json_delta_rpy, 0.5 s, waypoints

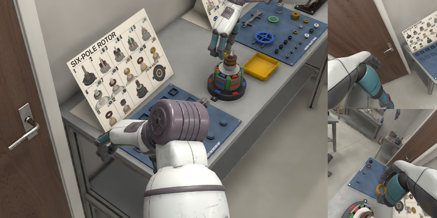R 686 -351 240, 1 1 -100, 18 98 1, 34, tips 21 29 153, 34 84 155, 9 84 155. L 585 357 437, 0 0 -100, -100 0 0, 119, tips 21 14 152, 30 -130 154, 6 -130 154. Camera 219 851 1242, 36 -60 -72, -86 -51 0

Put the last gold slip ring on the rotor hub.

{"right": {"position": {"x": -1.2, "y": -79.7, "z": -18.1}, "rotation": {"roll": -0.4, "pitch": 0.4, "yaw": 0.0}, "grip": 0.16, "thumb": {"thumb_x": 1.0, "thumb_y": 10.7, "thumb_z": -2.0}, "index": {"index_x": -0.8, "index_y": -5.5, "index_z": -1.1}, "middle": {"middle_x": -1.0, "middle_y": -4.0, "middle_z": -1.6}}, "left": {"position": {"x": 0.1, "y": -0.1, "z": -0.4}, "rotation": {"roll": 0.1, "pitch": 0.1, "yaw": 0.0}, "middle": {"middle_x": 0.0, "middle_y": 0.1, "middle_z": 0.0}}}
